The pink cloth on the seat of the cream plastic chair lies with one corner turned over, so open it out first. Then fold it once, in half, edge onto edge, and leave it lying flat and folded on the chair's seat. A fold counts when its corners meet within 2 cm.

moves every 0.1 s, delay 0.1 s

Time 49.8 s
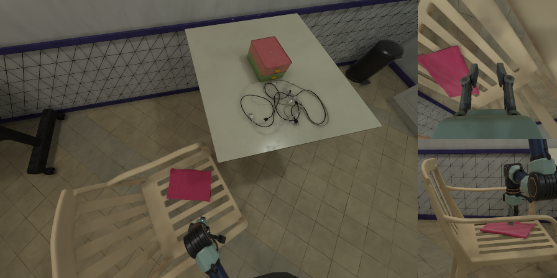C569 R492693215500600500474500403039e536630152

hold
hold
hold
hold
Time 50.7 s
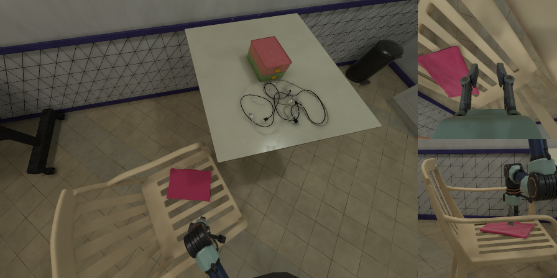C569 R492693215500600500474500403039e536630152

done
